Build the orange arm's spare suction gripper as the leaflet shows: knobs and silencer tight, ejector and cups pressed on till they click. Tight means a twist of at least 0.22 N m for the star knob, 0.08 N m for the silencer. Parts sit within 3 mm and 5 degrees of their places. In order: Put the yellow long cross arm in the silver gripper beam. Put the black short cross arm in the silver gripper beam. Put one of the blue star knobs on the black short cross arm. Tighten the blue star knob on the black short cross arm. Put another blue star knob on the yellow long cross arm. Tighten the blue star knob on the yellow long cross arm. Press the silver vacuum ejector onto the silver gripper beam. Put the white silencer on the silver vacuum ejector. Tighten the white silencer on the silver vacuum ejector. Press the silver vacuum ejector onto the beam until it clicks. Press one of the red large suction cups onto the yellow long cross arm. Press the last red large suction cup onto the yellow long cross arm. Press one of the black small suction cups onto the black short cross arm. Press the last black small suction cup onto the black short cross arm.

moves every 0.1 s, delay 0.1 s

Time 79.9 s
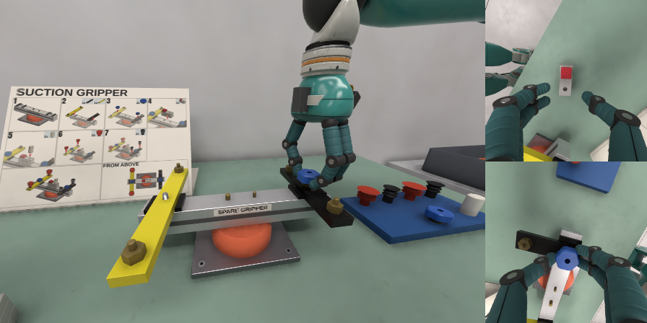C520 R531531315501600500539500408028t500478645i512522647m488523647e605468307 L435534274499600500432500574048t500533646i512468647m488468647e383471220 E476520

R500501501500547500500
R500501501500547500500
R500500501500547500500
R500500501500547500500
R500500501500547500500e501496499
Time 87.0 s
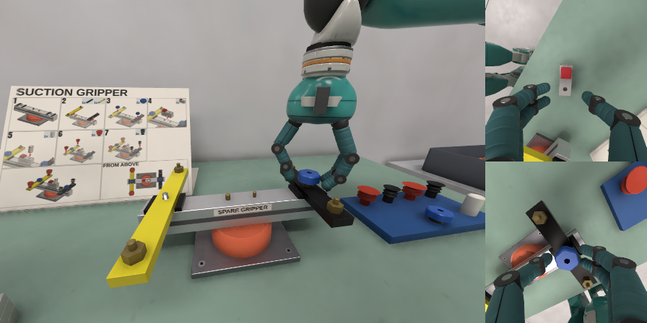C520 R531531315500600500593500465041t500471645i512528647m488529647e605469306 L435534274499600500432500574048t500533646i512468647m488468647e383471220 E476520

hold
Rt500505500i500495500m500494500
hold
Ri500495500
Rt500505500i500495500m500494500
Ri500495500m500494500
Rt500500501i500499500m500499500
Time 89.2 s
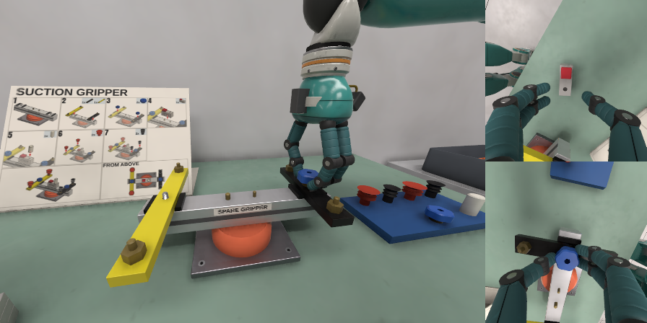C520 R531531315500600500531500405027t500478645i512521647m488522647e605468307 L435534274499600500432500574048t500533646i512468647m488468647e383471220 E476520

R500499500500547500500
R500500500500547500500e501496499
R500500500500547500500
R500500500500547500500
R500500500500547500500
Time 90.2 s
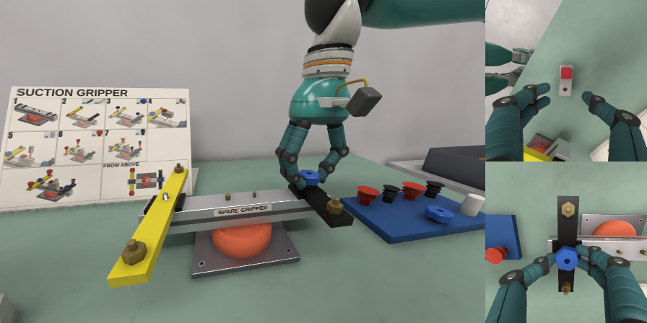C520 R532532315500600500401500486027t500477645i512521647m488522647e606468306 L435534274499600500432500574048t500533646i512468647m488468647e383471220 E476520

R500500501500547500500
R500500501500547500500
R500500501500547500500
R500500501500547500500
R500500501500547500500e500496499
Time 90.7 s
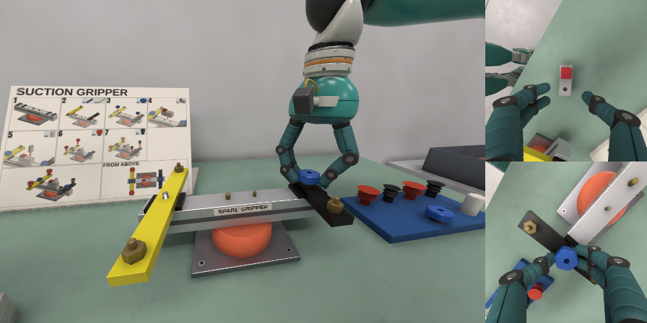C520 R532531315500600500425500566027t500477645i512521647m488521647e606467306 L435534274499600500432500574048t500533646i512468647m488468647e383471220 E476520

R500500500500547500500
R500500500500547500500
R500500500500548500500
R500500500500547499500
R500500500500547500500
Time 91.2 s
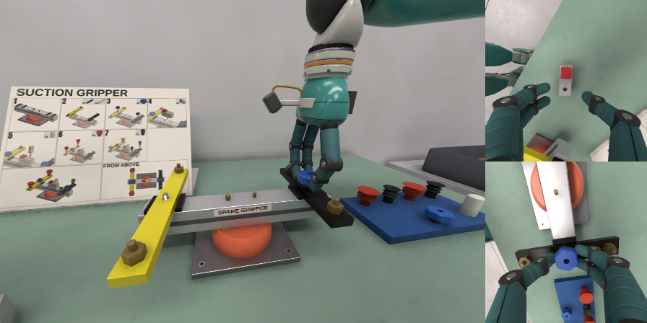C520 R531532315499600500512500599027t500477645i512521647m488521647e605467306 L435534274499600500432500574048t500533646i512468647m488468647e383471220 E476520

R499500501500547500500
R499500501500542500500e499497501
R500500501500533500500
R500500500500521500500
hold
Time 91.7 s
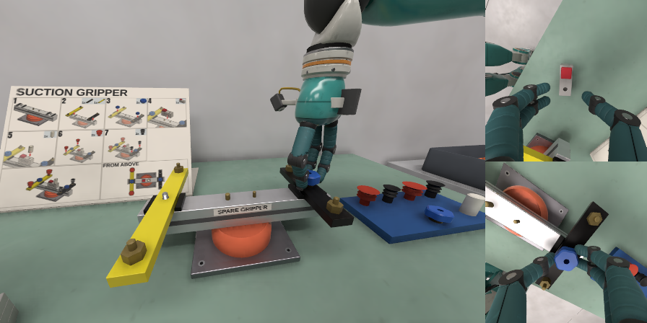C520 R531531315500600500575500566027t500477645i512521647m488521647e605466306 L435534274499600500432500574048t500533646i512468647m488468647e383471220 E476520

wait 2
Rt500506499i500496499m500496499
Rt500499500i500499500m500499500
Rt500498500i500502500m500501500
Rt500497500i500503500m500503500
Rt500497500i500504500m500504500
Rt500496500i500506500m500506500
Rt500497500
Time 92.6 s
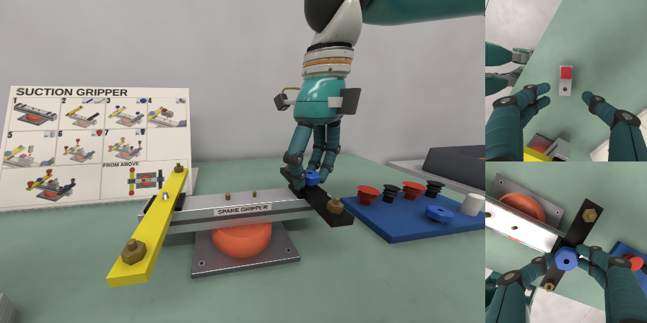C520 R531531315500600500577500563035t500473645i512524647m488525647e605466306 L435534274499600500432500574048t500533646i512468647m488468647e383471220 E476520

hold
hold
hold
R500500500500495500500
R500500500500485500500
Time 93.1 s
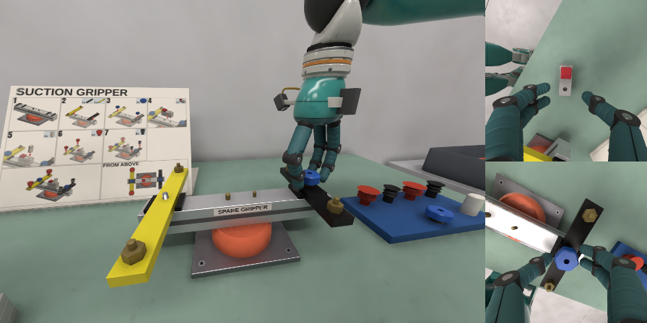C520 R531531315500600500576500566041t500471645i512528647m488529647e605466306 L435534274499600500432500574048t500533646i512468647m488468647e383471220 E476520

R500500500500471500500
R500500500500459500500
R501500500500452500500
R501500500500449500500e501498499
R501500500500448500500
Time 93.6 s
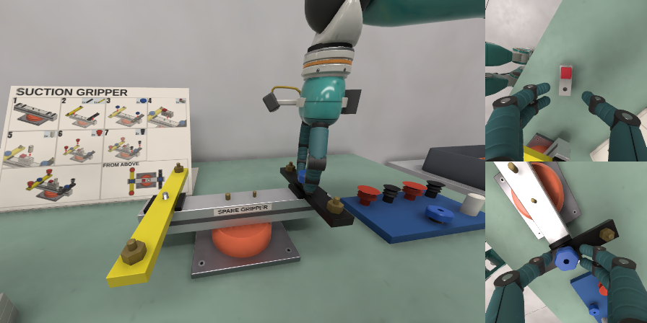C520 R532532315500600500511500599041t500471645i512528647m488529647e606466306 L435534274499600500432500574048t500533646i512468647m488468647e383471220 E476520

R500499500500448500500
R501500500500449500500
R500500500500449500500
R500500501500449500500
R500500501500448500500e499499500
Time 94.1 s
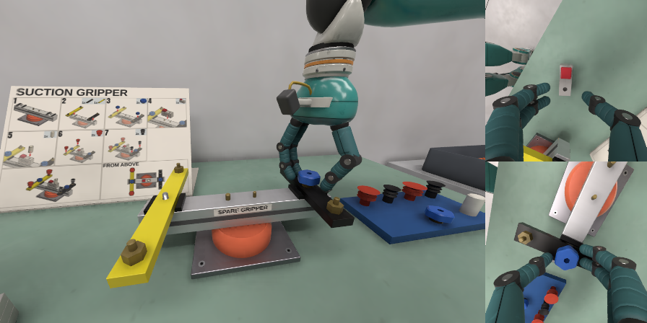C520 R532531315500600500432500573041t500471645i512528647m488529647e606467306 L435534274499600500432500574048t500533646i512468647m488468647e383471220 E476520

R500500501500449500500
R500500501500449500500
R500501500500448500500
R500500500500448500500
R500500501500449500500
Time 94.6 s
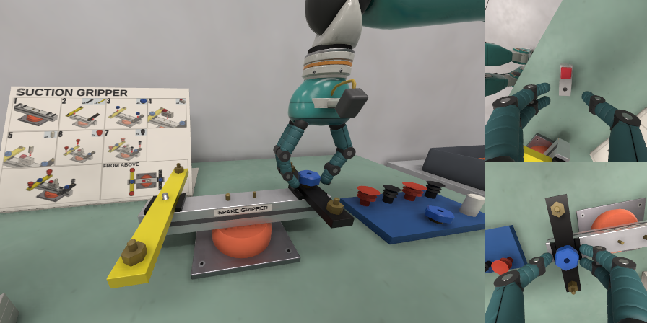C520 R532532315500600500403500477041t500471645i512528647m488529647e606468306 L435534274499600500432500574048t500533646i512468647m488468647e383471220 E476520

R500500501500449500500e499498501
R500500501500449500500
R500500501500448500500
R500499500501449500500
R499500500501449500500
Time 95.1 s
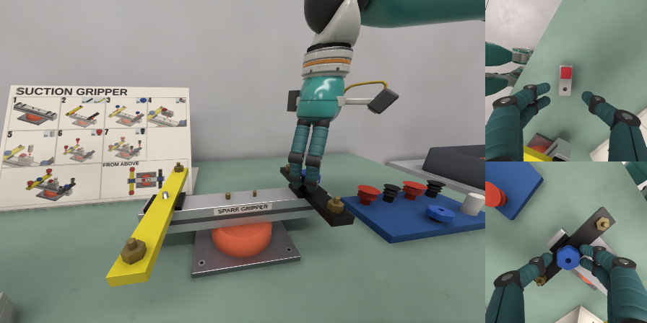C520 R532531316500600500454500411041t500471645i512528647m488529647e606468306 L435533274499600500433500574048t500533646i512468647m488468647e383471220 E476520

R499500500500449500500
R499500500500448499500e499498500
R500500500500448500500
R499499500500449500500
R500501499500449500500
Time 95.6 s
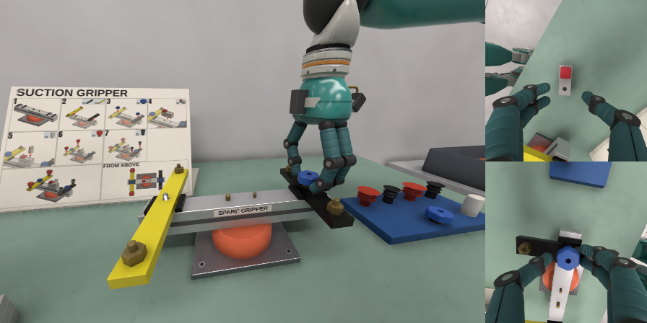C520 R531532316500600500545500411041t500471645i512528647m488529647e605468306 L435534274499600500432500574048t500533646i512468647m488468647e383471220 E476520

R499500499500449500500
R500500499500454500500
R500500499500465500500
R500500500500478500500
R500500500500490500500
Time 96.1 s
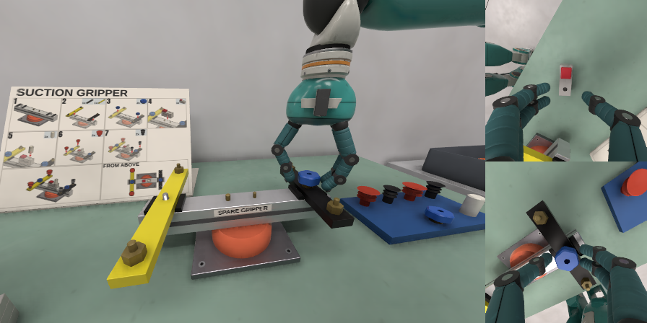C520 R531532315500600500596500473041t500471645i512528647m488529647e605470306 L435534274499600500432500574048t500533646i512468647m488468647e383471220 E476520

hold
hold
Rt500504500i500495500m500495500
Rt500505500i500494500m500494500
Rt500505500
Rt500505500i500494500m500494500
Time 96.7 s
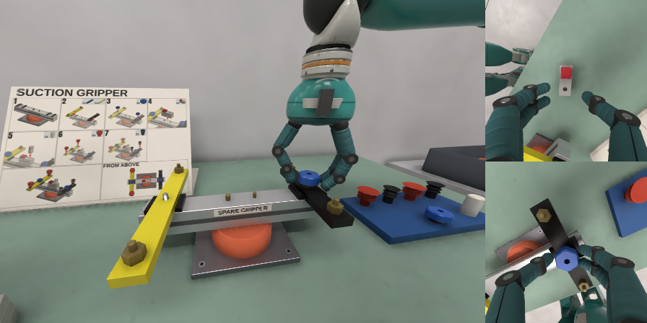C520 R531532315500600500597500474033t500474645i512524647m488524647e605470306 L435534274499600500432500574048t500533646i512468647m488468647e383471220 E476520

Rt500505500i500494500m500494500
Rt500501500i500499500m500498500
Rt500504498i500497498m500496498
Rt500509497i500494497m500493497
Rt500512496i500491497m500491497
hold
R500499500500501500500
R500499500500508500500
R500499500500517500500e500496500
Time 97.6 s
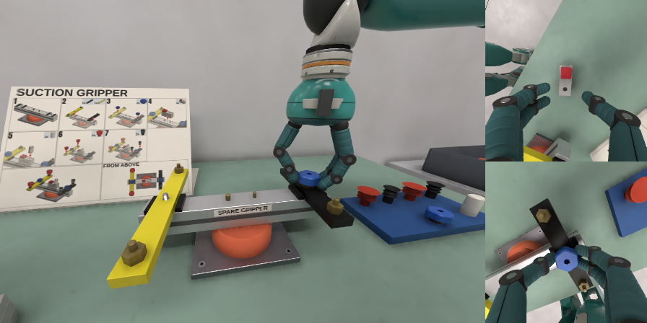C520 R531532315500600500596500474028t500477645i512521646m488522647e605470306 L435534274499600500432500574048t500533646i512468647m488468647e383471220 E476520

R499499500500528500500
R499499500500536500500
R500499501500540500500
R500500501500540500500
R500500500500532500500
